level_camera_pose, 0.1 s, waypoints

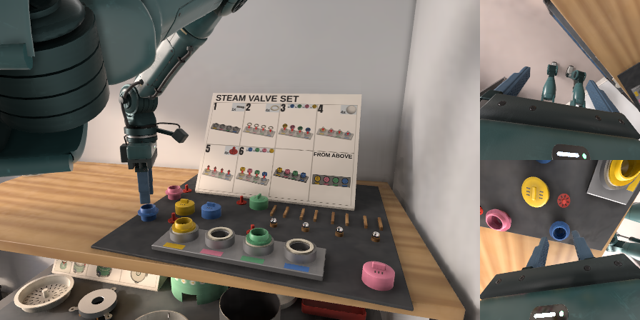R -211 253 655, -1 100 -1, 15 -1 -99, 46. L -595 84 495, 0 100 0, 96 0 28, 110. Base. Camera 1141, 0 26 97, 100 1 0
R447563414499600499515499401046 L351521374500600500596500528110 B500500500

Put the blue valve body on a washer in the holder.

R447566414499600500515500401049
